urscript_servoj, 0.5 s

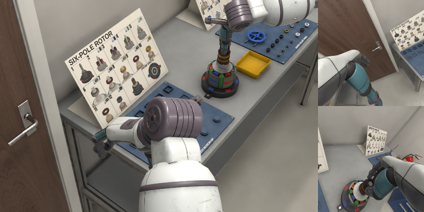R joints 136 65 -110 114 63 -100 114, 684 -430 199, 1 1 -100, 38 -93 -1, 28, tips 23 34 153, 34 82 154, 9 83 154. L joints 122 74 -58 122 -96 96 -135, 585 357 436, 0 0 -100, -100 0 0, 119, tips 21 14 152, 30 -130 154, 6 -130 154. Torso joints 448. Camera 219 851 1242, 36 -60 -72, -86 -51 0
servoj([2.3669, 1.1380, -1.9155, 1.9875, 1.0945, -1.7368, 1.9860]) # right
rq_move(195) # right
set_thumb([0.023, 0.034, 0.153]) # right
set_index([0.034, 0.082, 0.154]) # right
set_middle([0.009, 0.083, 0.154]) # right
servoj([2.1283, 1.2995, -1.0154, 2.1330, -1.6769, 1.6669, -2.3533]) # left
rq_move(0) # left
set_thumb([0.021, 0.014, 0.152]) # left
set_index([0.030, -0.130, 0.154]) # left
set_middle([0.006, -0.130, 0.154]) # left
set_torso([0.448])

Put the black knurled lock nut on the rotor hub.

servoj([2.3729, 1.0330, -1.9628, 1.8740, 1.2469, -1.8866, 2.3050]) # right
rq_move(187) # right
set_thumb([0.023, 0.032, 0.153]) # right
set_index([0.034, 0.084, 0.154]) # right
set_middle([0.009, 0.085, 0.154]) # right
servoj([2.1207, 1.3017, -1.0208, 2.1352, -1.6802, 1.6593, -2.3521]) # left
set_torso([0.451])
